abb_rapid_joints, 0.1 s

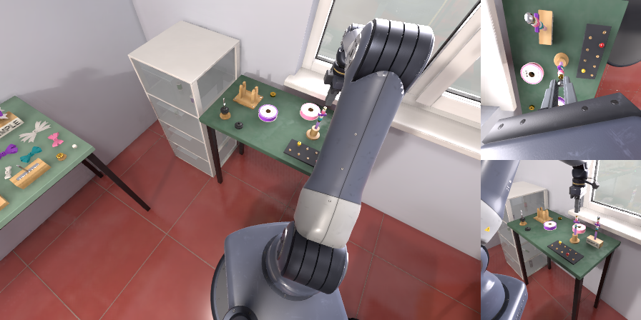R joints 26 50 58 0 72 -100, 576 -248 204, 0 0 -100, -96 28 0, 13. Torso joints 463. Base. Camera 10 145 755, 53 -6 -85, -11 -99 0
MoveAbsJ [25.8,49.8,57.5,0.2,72.4,-99.7], vmax, fine, tool0;
g_MoveTo 13.3;
Set_torso [463.4];
Set_base [0.0,0.0,0.0];

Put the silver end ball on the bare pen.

MoveAbsJ [25.8,50.2,57.9,0.2,71.7,-99.8], vmax, fine, tool0;
g_MoveTo 7.2;
Set_base [-0.1,0.0,0.0];
